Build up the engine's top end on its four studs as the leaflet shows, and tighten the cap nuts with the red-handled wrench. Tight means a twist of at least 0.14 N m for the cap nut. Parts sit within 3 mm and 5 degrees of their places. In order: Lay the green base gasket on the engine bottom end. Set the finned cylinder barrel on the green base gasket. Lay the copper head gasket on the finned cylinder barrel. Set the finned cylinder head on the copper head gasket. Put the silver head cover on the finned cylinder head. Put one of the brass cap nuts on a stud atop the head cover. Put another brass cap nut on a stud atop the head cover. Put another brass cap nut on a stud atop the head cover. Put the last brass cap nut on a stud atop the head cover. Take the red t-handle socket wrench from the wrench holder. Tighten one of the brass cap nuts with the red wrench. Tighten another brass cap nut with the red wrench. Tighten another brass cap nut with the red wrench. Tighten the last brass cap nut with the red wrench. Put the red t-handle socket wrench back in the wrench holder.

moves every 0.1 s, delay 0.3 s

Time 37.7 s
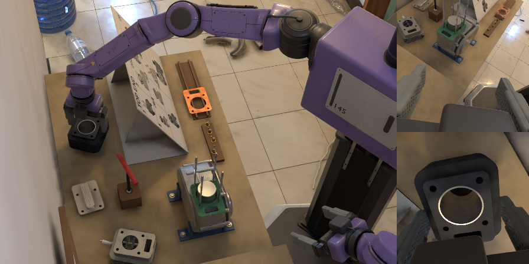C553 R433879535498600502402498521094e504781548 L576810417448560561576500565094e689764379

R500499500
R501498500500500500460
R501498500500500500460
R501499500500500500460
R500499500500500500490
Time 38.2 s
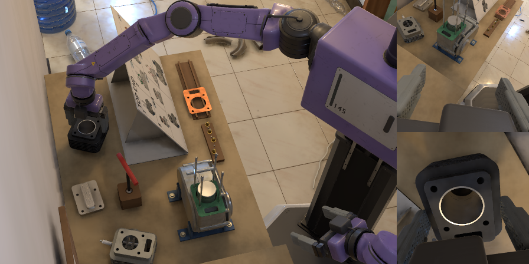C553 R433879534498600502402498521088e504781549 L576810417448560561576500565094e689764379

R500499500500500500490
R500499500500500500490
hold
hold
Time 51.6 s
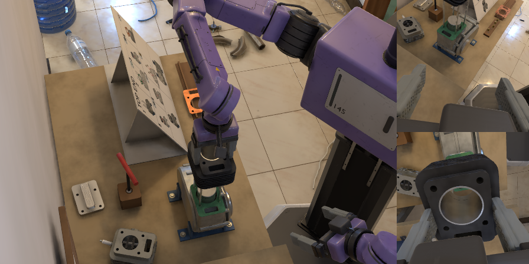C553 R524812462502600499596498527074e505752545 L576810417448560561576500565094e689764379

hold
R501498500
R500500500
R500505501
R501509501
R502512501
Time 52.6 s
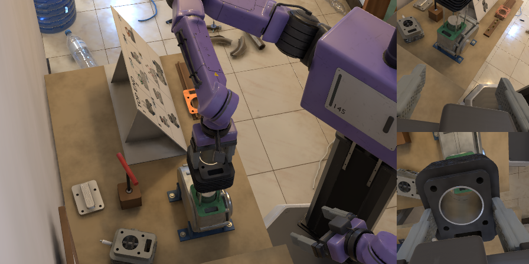C553 R524817462502600499596498527074e505754544 L576810417448560561576500565094e689764379

R502513501
R502514502
R501515503
R501514502
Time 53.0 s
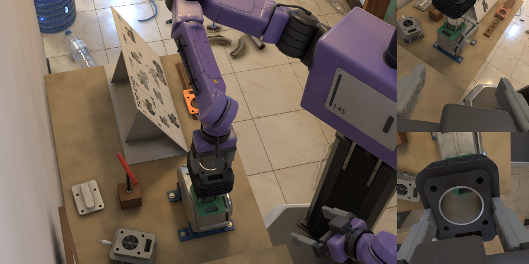C553 R524823462502600499596498527074e504756544 L576810417448560561576500565094e689764379

R501513502e498509499
R502509501
R502506501
hold
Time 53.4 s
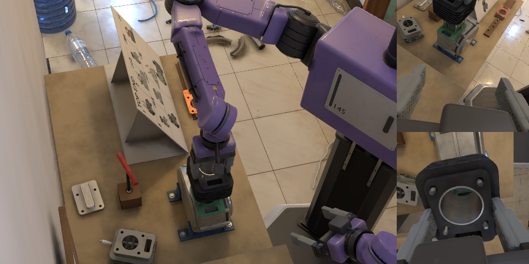C553 R524829463502600499596498528074e503758543 L576810417448560561576500565094e689764379

hold
hold
hold
R502496501
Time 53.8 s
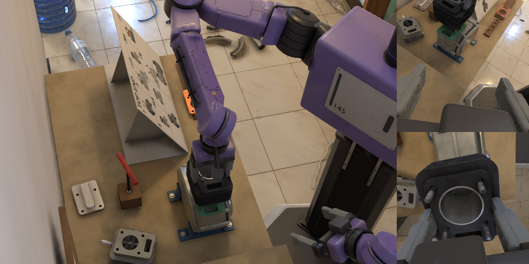C553 R524833463502600499596498528074e503760543 L576810417448560561576500565094e689764379

R502497501
R502498500
R502499501
R502500501
R502501501
R502503501
R501503501
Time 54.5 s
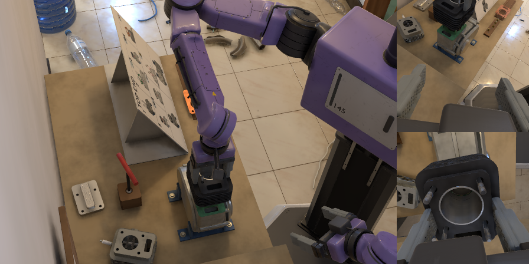C553 R524833462502600499596498528074e503760542 L576810417448560561576500565094e689764379

R501503501
R502503501
R502503501
R502503501
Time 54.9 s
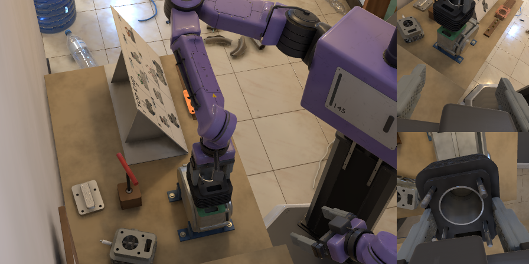C553 R524836462502600499596499528074e503761542 L576810417448560561576500565094e689764379

R502501501
hold
hold
hold
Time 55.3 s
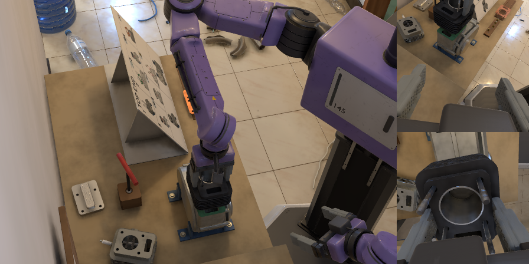C553 R524838462502600499596499527074e503761542 L576810417448560561576500565094e689764379

R502498501
R501499501
R501501501
R501502500
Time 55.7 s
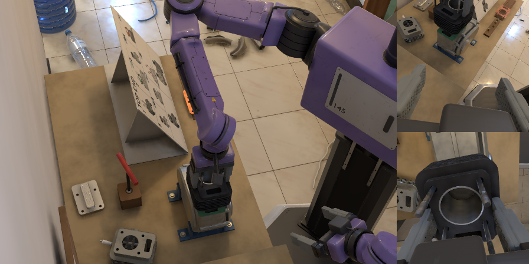C553 R524838462501600499596499527074e503761542 L576810417448560561576500565094e689764379

R502503500
R502504501
R502504501
R501504501
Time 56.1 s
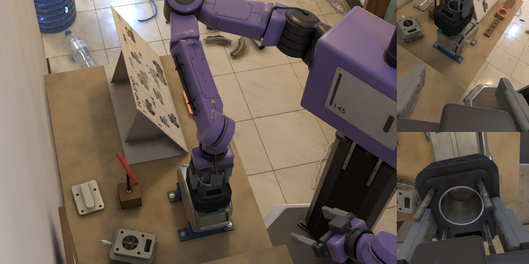C553 R524840462502600499596498527074e502762541 L576810417448560561576500565094e689764379

R501504501
R501504501
R501503501
R501501501
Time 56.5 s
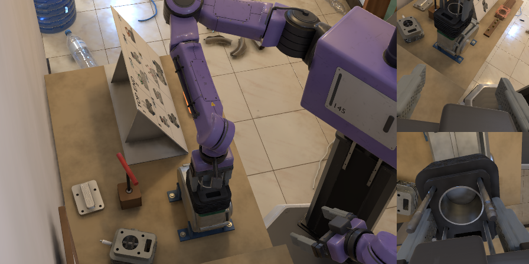C553 R524843462502600499596498527074e502763540 L576810417448560561576500565094e689764379

R501499501
hold
hold
R501500501500500500520
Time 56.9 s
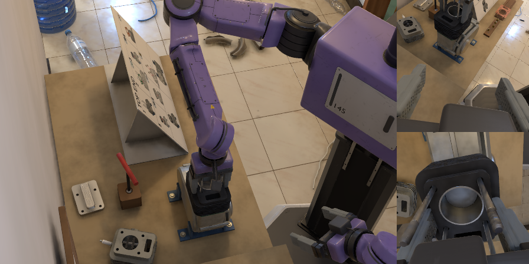C553 R524845462502600499596498527074e502763540 L576810417448560561576500565094e689764379

hold
hold
hold
hold
hold
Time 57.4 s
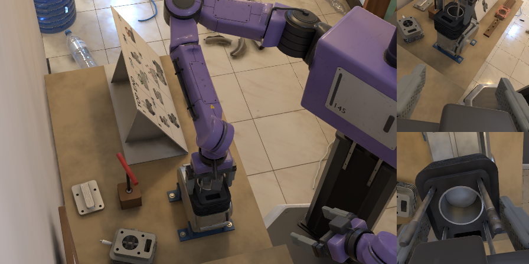C553 R524845463502600499596498527094e502763540 L577810417448560561576500565094e689764379

hold
hold
hold
hold
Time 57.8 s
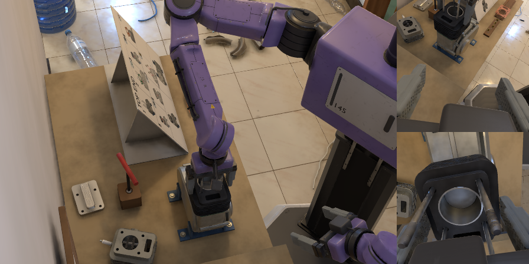C553 R524845463502600499596498527094e502763540 L576810417448560561576500565094e689764379

R499501500
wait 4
R499495500
R499487499
R499471499
R499457500
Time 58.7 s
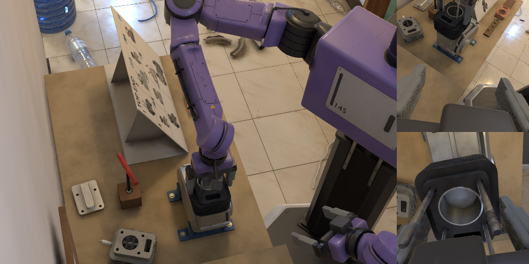C553 R524845463502600499596498527094e502763540 L577810417448560561576500565094e689764379

R499448503
R499446506
R495451513
R490459521501500500500
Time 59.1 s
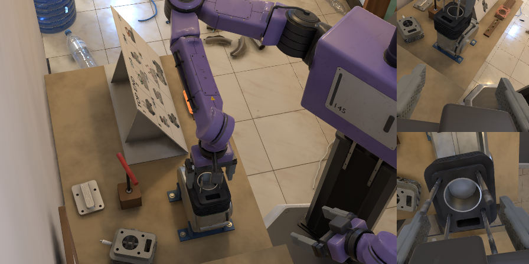C553 R524833463502600499596498527094e503760543 L576810417448560561576500565094e689764379

R483471531
R479481540
R476491547
R475497551
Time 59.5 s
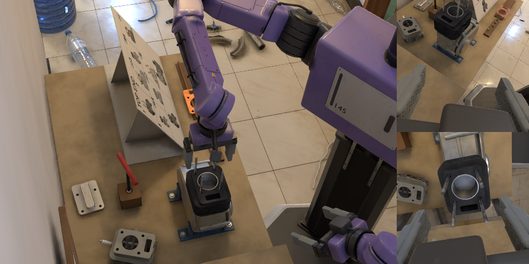C553 R520818468502600499596499527094e506757552 L577810417448560561576500565094e689764379

R476503553
R479508554502500499500
R484518553
R487526551
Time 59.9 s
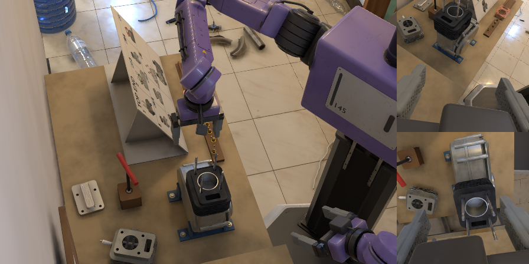C553 R512816484502600498596499528094e513768569 L576810417448560561576500565094e689764379

R490533550
R491535550
R492538550
R493539550
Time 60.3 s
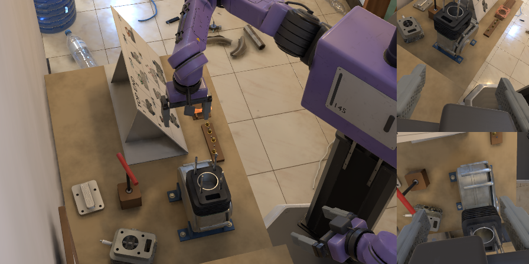C553 R506823501503600499596497528094e526781582 L576810417448560561576500565094e689764379

R495539550
R498538550
R501538549
R505539548
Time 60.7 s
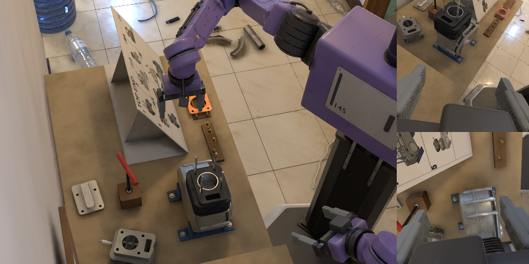C553 R504836518503600499596497528094e542788592 L576810417448560561576500565094e689764379

R510538548
R514536548e548491511
R516533549e542478511
R516532549e534467510
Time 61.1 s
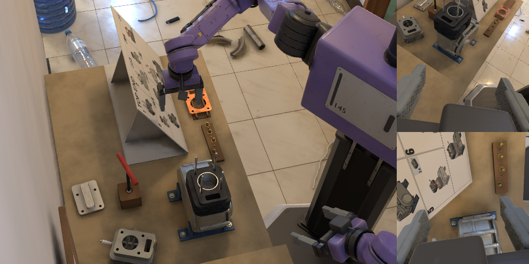C553 R504849534503600500596497528094e559791597 L576810417448560561576500565094e689764379

R516532549e526463508
R516533548e518462506
R516534546e509464504
R515535545e501466502
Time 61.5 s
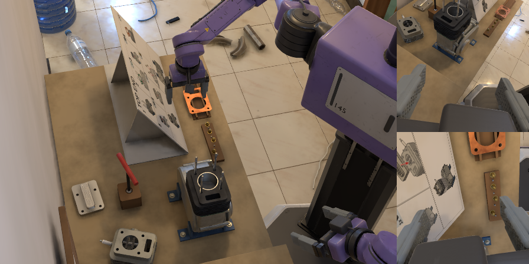C553 R509860550503600500596497528094e571782600 L577810417448560561576500565094e689764379

R514535542e492470501 Le501503500
R513534539e486473500
R511528530e484480499 Le502507501
R508519521e486485499
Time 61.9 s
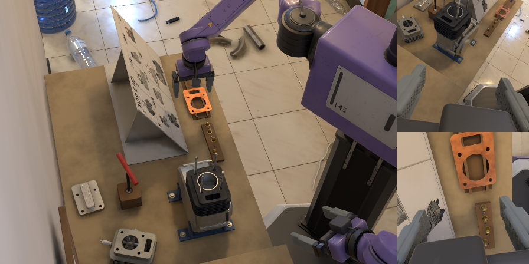C553 R514872566503600500596497527094e572770601 L577810417448560561576500565094e689763379

R506511511 Le500497500
Re495495500
R501502501
hold
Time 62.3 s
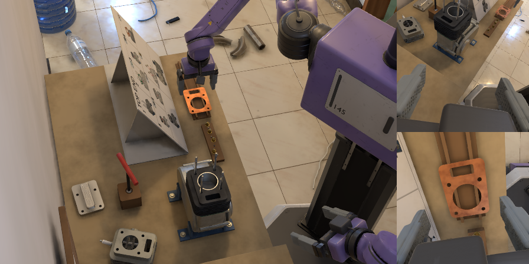C553 R517880574503600500596497527094e568765601 L576810417448560561576500565094e689764379

hold
hold
R500502500
R500505501e493498499
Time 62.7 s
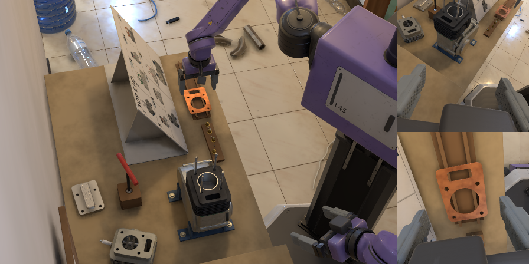C553 R517880575503600500596497527094e567765601 L576810417448560561576500565094e689764379

R501511501e487498498
R501516501
R502521500
R502523500
R502523499499500501500
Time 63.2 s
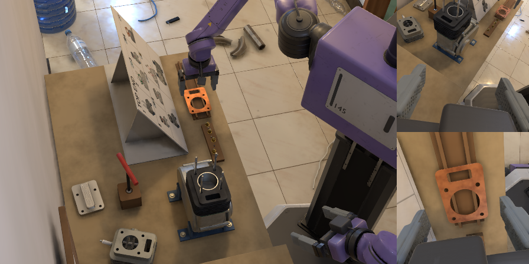C553 R517883575503600500596497527094e564765600 L577810417448560561576500565094e690765379

R501521499
R501517499
R501512499
R501507499
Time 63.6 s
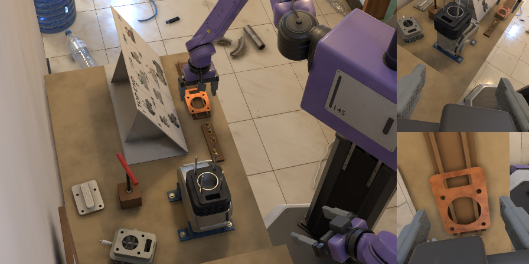C553 R518890575502600500596498527094e560769600 L576810417448560561576500565094e690765379

R501503500
hold
hold
R499501500
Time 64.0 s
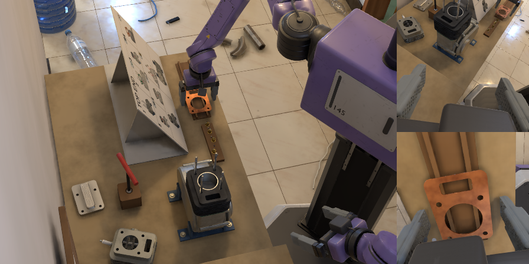C553 R518895574502600499596498527094e559771600 L576810417448560561576500565094e690765379

R498502499
R498502499
hold
hold
R500500500500500500495
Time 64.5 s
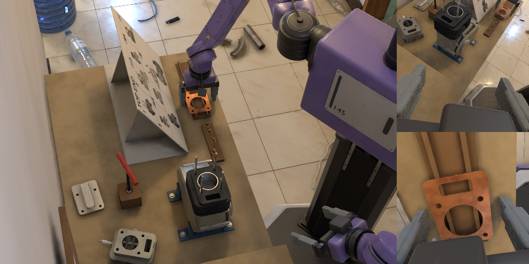C553 R518895574502600499596498527094e558772600 L577810417448560561576500565094e690765379

hold
R500500500500500500495
hold
R500500500500500500495
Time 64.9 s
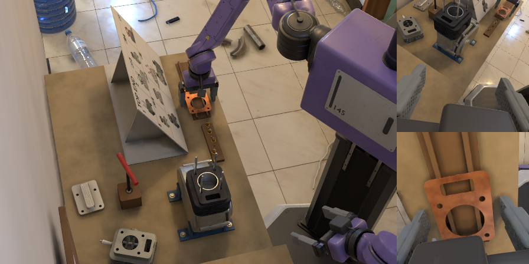C553 R518895574502600499596498527089e558772600 L577810417448560561576500565094e690765379

hold
R500500500500500500495
hold
R500500500500500500495
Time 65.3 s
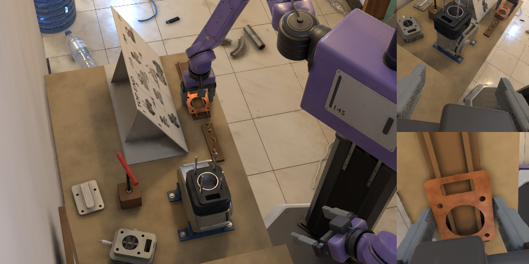C553 R518895574502600499596498527079e558772600 L576810417448560561576500565094e690765379

hold
hold
hold
R500492500500501500500
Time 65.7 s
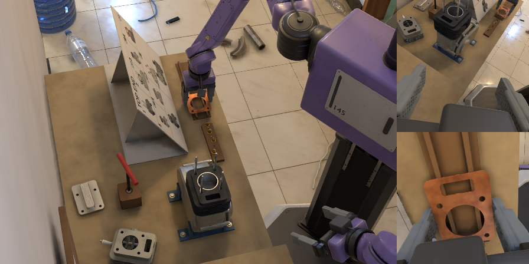C553 R518895574502600499596498527073e558772600 L576810417448560561576500565094e690765379

R500483500500503500500
R500470497500507500500
R499462493501512500500
R497461488501516499500
R495465483500520499500e508484500
R493472478500522500500e500487499
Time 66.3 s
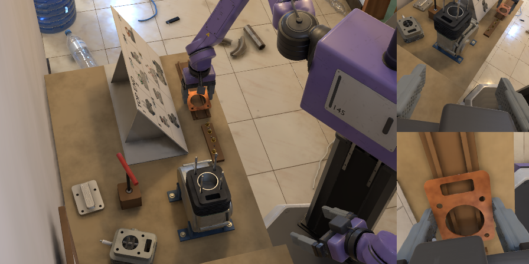C553 R517889574502600499597498523073e562767600 L576810417448560561576500565094e689765379

R491476475500524500500
R491478474500524500500
R492477475500524500500
R492477476500524500500
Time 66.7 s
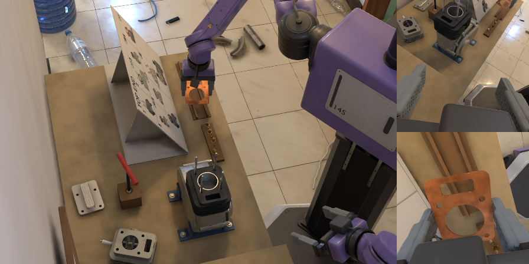C553 R516877568502600499600498500073e564763600 L577810417448560561576500565094e689765379

R490477476500524500500
R489478474500524500500
R489478472500524500500
R490477471500524500500
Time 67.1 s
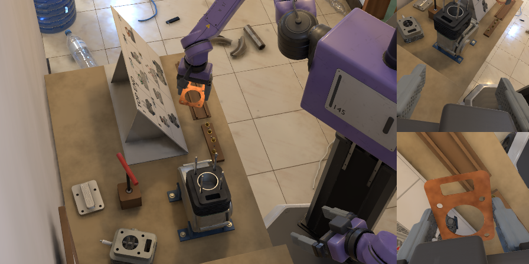C553 R513870559502600499596498472073e564763600 L577810417448560561576500565094e689765379

R492475472500524500500
R492474471500524500500
R492475470500524500500
R491476469500524500500
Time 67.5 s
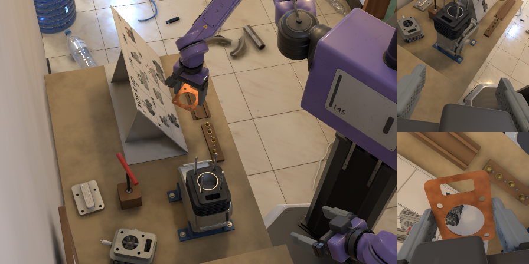C553 R509862550502600499584498446073e561766600 L576810417448560561576500565094e689765379

R490476470500524500500
R491476470500525500500
R492475470500525500500
R493475470500524500500
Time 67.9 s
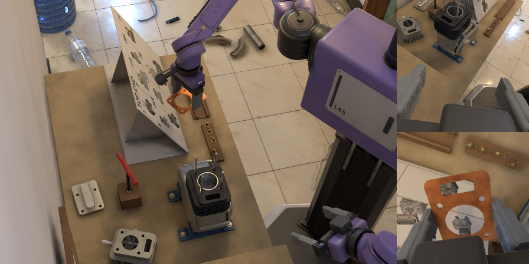C553 R506854539501600498565498424073e556769599 L577810417448560561576500565094e689765379

R493475470500524500500
R496475470500524500500
R498475470500524501500
R501474470500524500500
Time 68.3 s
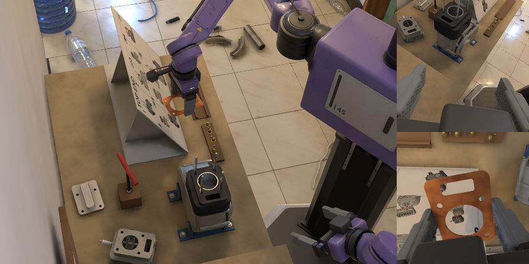C553 R504845529500600498541498409073e549772597 L576810417448560561576500565094e689765379

R502473471500524500500
R503473471499524500500
R504474471500524500500
R504473470500524500500
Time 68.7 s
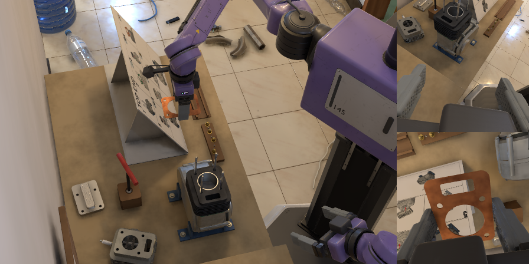C553 R503838520499600498517498401073e543774595 L576810417448560561576500565094e689765379

R503472469500524500500
R502471469500524500500
R502471470500525500500
R503472470500525500500
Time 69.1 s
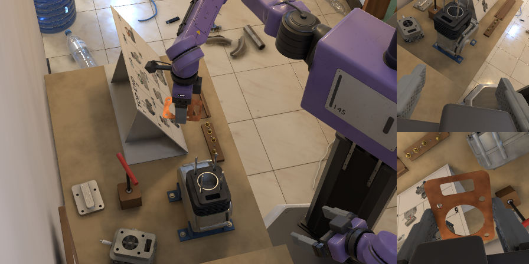C553 R504828509499600498485498401073e532775588 L576810417448560561576500565094e689765379

R504474469499524500500
R508480467499524500500
R510486464500524500500
R515492460500524500500
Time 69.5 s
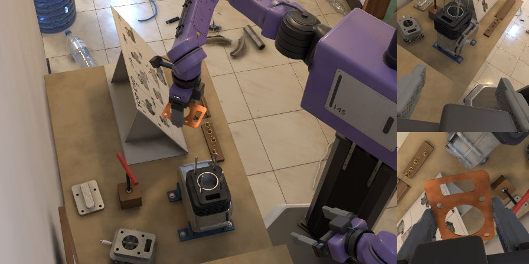C553 R505818499498600499457498410073e522773580 L576810417448560561576500565094e689765379

R519496457500524500500
R522499456499524500500
R523502456499524500500e476493458
R523504456499524500500
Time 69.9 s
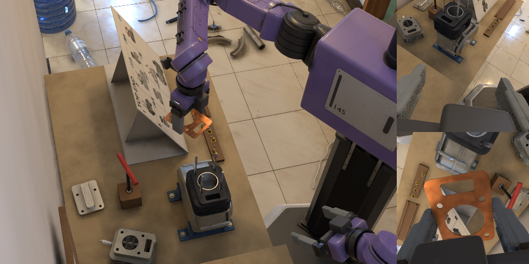C553 R508813487498600500434498425073e513769569 L576810417448560561576500565094e689765379

R522507458499524499500
R519514463499523499500
R515521470499522499500
R511523480500518500500
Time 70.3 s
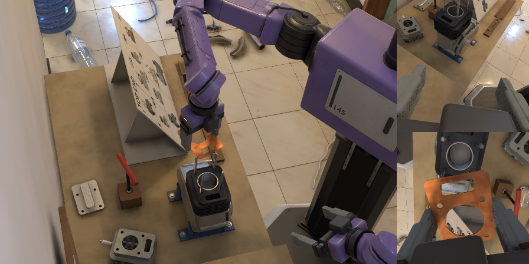C553 R516814473497600500415498447073e505767554 L577810417448560561576500565094e689765379

R506520489500512500500
R503512496500507500500
hold
hold
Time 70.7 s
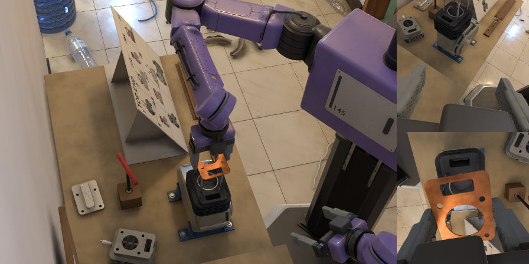C553 R521820464498600501405498469073e503768544 L576810417448560561576500565094e690765379

hold
hold
R500502499
R500504499
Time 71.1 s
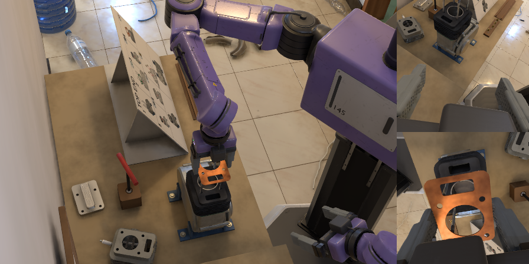C553 R522822463498600501404498473073e503769544 L576810417448560561576500565094e689765379

R500505498
R499505499499499500500
hold
hold
hold
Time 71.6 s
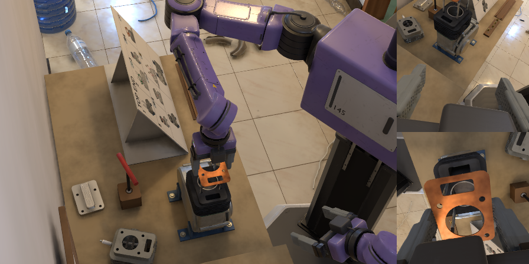C553 R522824463498600501404498473073e503769544 L576810417448560561576500565094e690765379

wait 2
R501500501500501500500
hold
R500501502
R499502501
